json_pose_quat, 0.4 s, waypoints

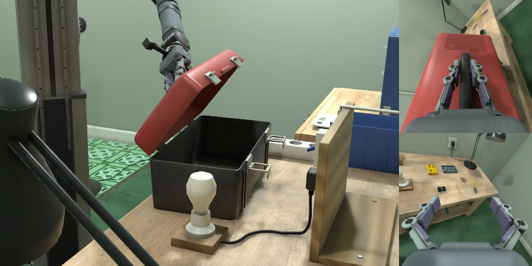R 607 -223 306, 89 23 -40, 35 -90 26, 106. L 400 232 256, 90 -33 -27, -41 -51 -76, 22. Camera 1635 -215 541, -88 37 -30, 38 92 2
{"right": {"position": [0.607, -0.223, 0.306], "rotation": [0.011, 0.806, 0.223, 0.548], "gripper": 0.106}, "left": {"position": [0.400, 0.232, 0.256], "rotation": [0.164, -0.644, 0.468, -0.582], "gripper": 0.022}}

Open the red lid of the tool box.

{"right": {"position": [0.607, -0.224, 0.305], "rotation": [0.010, 0.806, 0.222, 0.548]}, "left": {"position": [0.368, 0.194, 0.246], "rotation": [0.302, -0.542, 0.527, -0.581], "gripper": 0.000}}
